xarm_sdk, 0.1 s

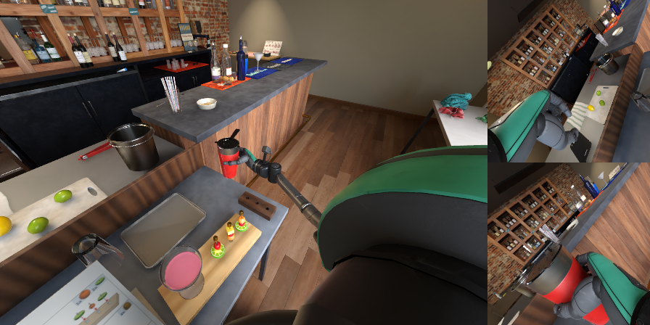R 607 -351 178, 61 78 -12, 79 -62 2, 74, tips 16 4 124, 20 94 125, 4 92 125, -13 91 122, -28 89 109. L 321 421 580, 35 11 -93, -91 28 -31, 14, tips 15 -26 124, 15 -67 125, 7 -43 74, -10 -40 66, -22 -39 60. Base. Head -36 39. Camera 70 -51 648, 63 -45 -64, -59 -81 0
right.set_servo_cartesian([606.8, -350.5, 177.7, 172.3, -83.1, 59.6])
right.set_gripper_position(652)
right.move_thumb(16.0, 4.2, 124.4)
right.move_index(20.1, 93.9, 125.3)
right.move_middle(3.8, 91.8, 125.4)
right.move_ring(-12.5, 91.2, 121.9)
right.move_little(-27.6, 89.3, 109.2)
left.set_servo_cartesian([321.4, 420.9, 579.7, -161.8, 11.3, -103.2])
left.set_gripper_position(120)
left.move_thumb(15.1, -26.5, 123.8)
left.move_index(15.4, -66.9, 125.0)
left.move_middle(6.6, -43.2, 74.3)
left.move_ring(-9.6, -40.3, 65.7)
left.move_little(-21.6, -39.4, 59.6)
base.move(0.0, 0.0, 0.0)
head.move(-35.9, 39.4)

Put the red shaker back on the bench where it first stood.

right.set_servo_cartesian([608.4, -353.4, 163.9, 176.3, -82.7, 53.8])
right.set_gripper_position(521)
right.move_thumb(17.1, 44.1, 117.4)
right.move_index(20.3, 75.4, 126.3)
right.move_middle(4.0, 78.7, 124.4)
right.move_ring(-12.2, 88.3, 122.1)
right.move_little(-27.0, 88.5, 109.1)
left.set_servo_cartesian([321.0, 421.5, 579.6, -161.8, 11.2, -103.2])
left.move_index(15.3, -66.8, 125.0)
left.move_middle(6.6, -43.1, 74.3)
left.move_little(-21.4, -39.2, 58.9)
head.move(-35.8, 39.4)
